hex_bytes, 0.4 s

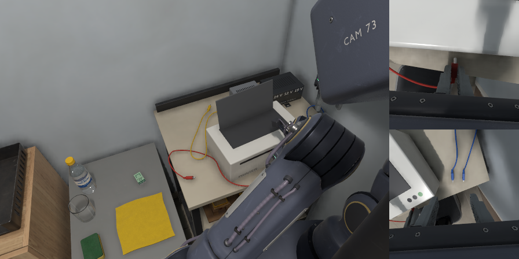R 374 633 648, 0 100 -1, 100 0 1, 55. L 220 776 535, -11 97 23, 91 0 41, 10. Base. Camera 825, -6 74 67, 100 9 0

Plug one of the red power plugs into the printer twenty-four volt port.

800800800800800800808830801809800800800FFC800800800
